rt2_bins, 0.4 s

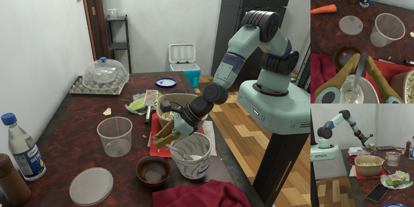R 482 130 872, 66 -10 -74, -16 -99 -1, 13. Camera 534 583 1281, -8 -85 -51, -100 10 -1

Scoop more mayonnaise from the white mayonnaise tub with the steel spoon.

0 129 128 117 134 161 128 255
